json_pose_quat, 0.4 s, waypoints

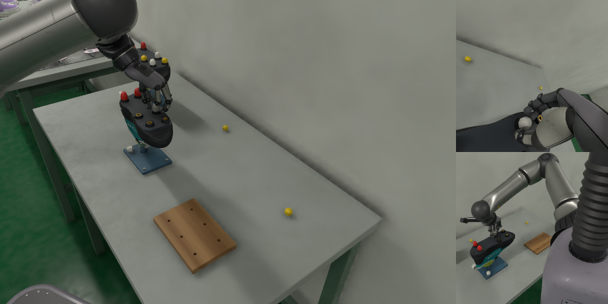R 427 -286 185, 0 0 -100, 12 -99 0, 25, tips 13 20 105, 20 58 105, 5 59 105, -9 34 55. Base. Camera -194 -743 619, 73 31 -61, 40 -92 2
{"arm": {"position": [0.427, -0.286, 0.185], "rotation": [0.001, 0.998, 0.061, 0.000], "gripper": 0.025, "thumb": [0.013, 0.020, 0.105], "index": [0.020, 0.058, 0.105], "middle": [0.005, 0.059, 0.105], "ring": [-0.009, 0.034, 0.055]}, "base": [0.000, 0.000, 0.000]}

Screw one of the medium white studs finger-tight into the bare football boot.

{"arm": {"position": [0.427, -0.285, 0.184], "rotation": [0.000, 0.846, 0.533, 0.001], "gripper": 0.026}, "base": [0.000, 0.001, 0.001]}
